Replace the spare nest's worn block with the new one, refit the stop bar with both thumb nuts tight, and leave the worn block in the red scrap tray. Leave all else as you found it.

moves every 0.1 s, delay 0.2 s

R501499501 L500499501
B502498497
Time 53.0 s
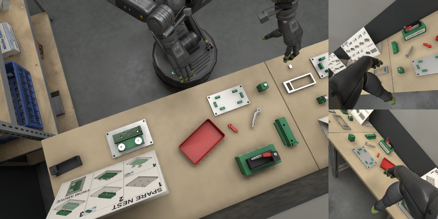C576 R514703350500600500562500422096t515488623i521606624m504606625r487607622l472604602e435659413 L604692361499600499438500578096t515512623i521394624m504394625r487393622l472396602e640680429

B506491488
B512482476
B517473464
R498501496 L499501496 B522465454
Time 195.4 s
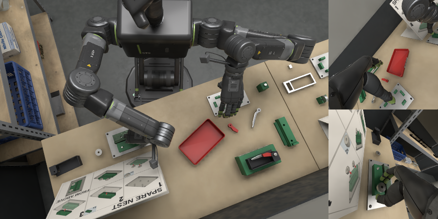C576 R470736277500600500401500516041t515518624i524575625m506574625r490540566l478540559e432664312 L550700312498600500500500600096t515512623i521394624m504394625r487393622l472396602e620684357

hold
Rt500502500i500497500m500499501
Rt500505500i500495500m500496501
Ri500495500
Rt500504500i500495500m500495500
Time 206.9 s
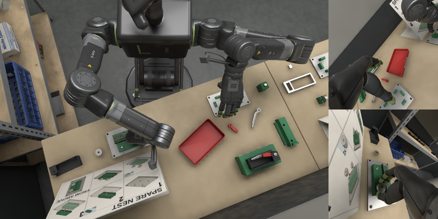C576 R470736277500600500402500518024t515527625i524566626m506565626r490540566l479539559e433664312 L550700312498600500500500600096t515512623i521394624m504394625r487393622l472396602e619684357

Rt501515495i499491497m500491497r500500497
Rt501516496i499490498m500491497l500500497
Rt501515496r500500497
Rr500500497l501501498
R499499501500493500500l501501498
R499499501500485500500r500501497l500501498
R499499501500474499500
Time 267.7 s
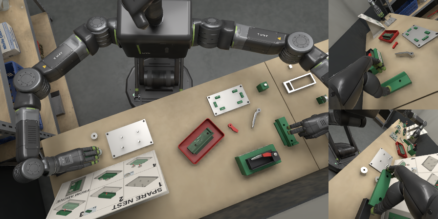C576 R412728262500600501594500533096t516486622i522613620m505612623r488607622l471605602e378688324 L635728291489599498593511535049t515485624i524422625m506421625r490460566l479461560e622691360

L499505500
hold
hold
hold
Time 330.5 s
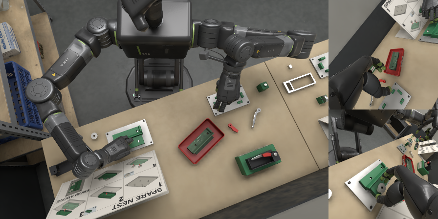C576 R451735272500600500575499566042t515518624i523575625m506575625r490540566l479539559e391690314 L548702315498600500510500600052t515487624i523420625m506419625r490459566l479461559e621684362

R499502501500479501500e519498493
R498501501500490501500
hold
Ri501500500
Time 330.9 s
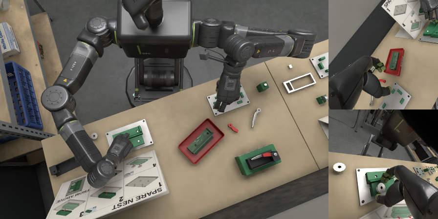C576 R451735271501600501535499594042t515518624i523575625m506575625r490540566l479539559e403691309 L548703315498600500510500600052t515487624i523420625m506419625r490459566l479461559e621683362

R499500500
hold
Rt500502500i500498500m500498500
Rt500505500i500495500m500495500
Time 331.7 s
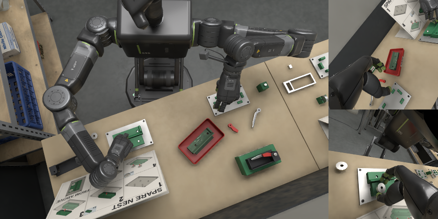C576 R451735271500600501532499595034t515522624i524572625m506570625r490540566l479539559e405690309 L548703315498600500510500600052t515487624i523420625m506419625r490459566l479461559e621683362

Rt500499500i500494500m500495500
Ri499494500m500495500
Ri499494500m500495500
Ri500494500m501500500
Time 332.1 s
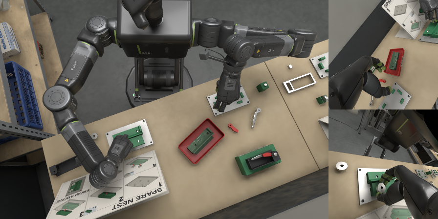C576 R451735271500600501532499595028t515523624i524567626m506564625r490540566l479539559e405690309 L548703315498600500510500600052t515487624i523420625m506419625r490459566l479461559e621683362

Ri500496500m500501500
Rt500506499i500497498m500497498
Rt501513497i499494497m499493497r500500497l500501498
Rt501516497i498492497m500491497l501500497
Rt501510498i499494498m500494498r500500497l501500497
Rm500494498r500500497l501500497
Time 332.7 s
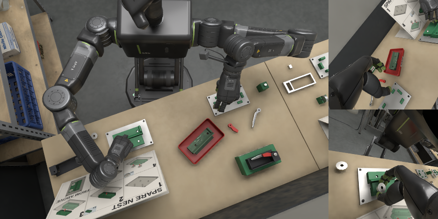C576 R451736271500600500532500595023t515525624i524562625m506563625r490540564l479539558e404690309 L548703315498600500510500600052t515487624i523420625m506419625r490459566l479461559e621683362

Rr500500497
Rr500500497l500500498
Rr500501497l500500498
hold
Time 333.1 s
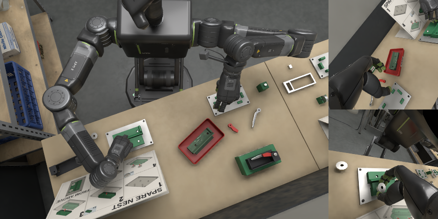C576 R451736271500600500532500595022t515525624i524562625m506563625r490540561l479539555e404690309 L548703315498600500510500600052t515487624i523420625m506419625r490459566l479461559e621683362

R499499501500503500500r500501498l500501498
R499499501500511500500
R499499501500521500500
R498498501500531500500r500501499l500501499
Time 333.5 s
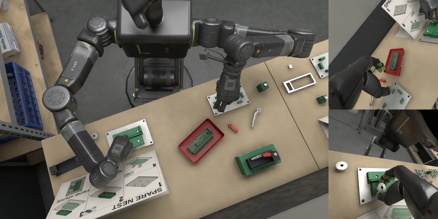C576 R451736271500600500533500594022t515525624i524562625m506563625r490541558l479540553e404690309 L548703315498600500510500600052t515487624i523420625m506419625r490459566l479461559e621683362

R498498501500537500500t501511498m500493498e468498515
R498498501500540500500t501512497i498493498m499492497l500501499
R498499501500540500500t502514496m499491496r499501499
R498499500499541500500t503515496i499493498m499490496e466496523
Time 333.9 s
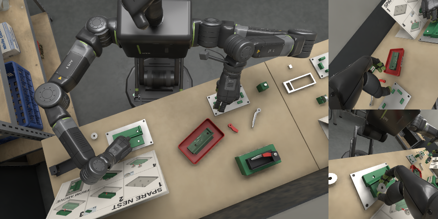C576 R451736271499600500567500575022t514525624i524562625m507563625r490542557l478541551e395691313 L548703315498600500510500600052t515487624i523420625m506419625r490459566l479461559e621683362

R498499501499541500500i499492498
R498499501500541499500t502514497
R498499501500541499500e475489525
R497499501500541500500
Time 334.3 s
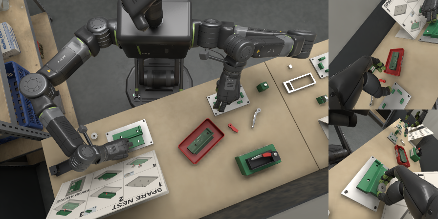C576 R451736272499600500596501528021t515526624i524562625m506563625r490542556l478541551e382689321 L548703315498600500510500600052t515487624i523420625m506419625r490459566l479461559e621684362

R497499501499541500500
R498500501499541500500
R498500501500540500500e494476516
R497500501500540500500
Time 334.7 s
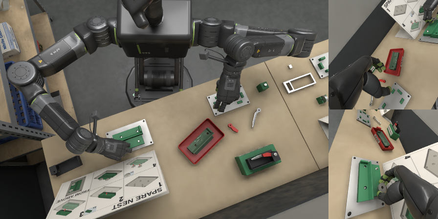C576 R451736272500600500594500465021t515527624i524562625m506563626r490542556l478541551e372683332 L548703315498600501510500600052t515487624i523420625m506419625r490459566l479461559e621683362

R498500502500539501500
R498499502500538501500
R498500502500539501500
R497500502500540501500
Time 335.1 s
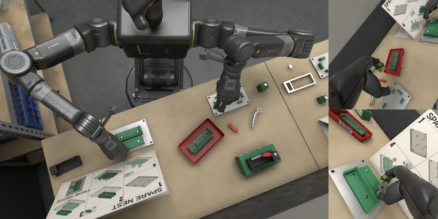C576 R452736272500600501566500425021t515527624i524562625m506563626r490542556l478541551e373675335 L548703315498600500510500600052t515487624i523420625m506419625r490459566l479461559e621683362

R498500502500541501500
R498500502500541501500e527483484
R498500503500541501500
R498500503500541501500
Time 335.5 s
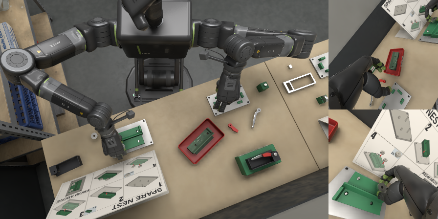C576 R452736272501600501517501402021t516527624i524563626m506564626r490542556l478541551e379668332 L548703315498600500510500600052t515487624i523420625m506419625r490459566l479461559e621683362

R498500503500541501500t500512497m500488495r500501500e537487481
R499499503501541501500
R499499503501541501500
R499500503501541501500e537497484
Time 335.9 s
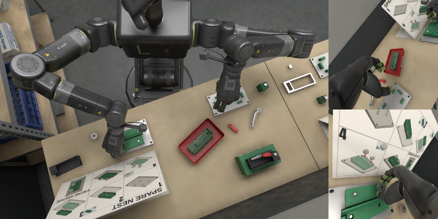C576 R453736272501600500455500411021t516527624i524563626m506563626r490543556l478541551e395661323 L548703315498600501510500600052t515487624i523420625m506419625r490459566l479461559e621683362

R500500503500541501500
R500499503501541501500
R499499503501540501500
R499500503501540501500e526507488
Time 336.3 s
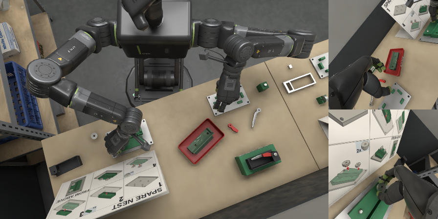C576 R453736271501600499414500449021t516527624i524563626m506563625r490543556l478541551e408661317 L548703315498600500510500600052t515487624i523420625m506419625r490459566l479461559e621683362

R499499503501538500500
R500500503501531500500
R500500503500522500500t499514496m500490495
R500500503500511501500
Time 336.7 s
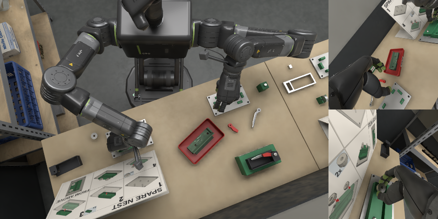C576 R452736271501600500400501495021t516526624i524562625m506563625r490543556l478541551e415664314 L548703315498600500510500600052t515487624i523420625m506419625r490459566l479461559e621683362

hold
R501500502501501500500
hold
hold
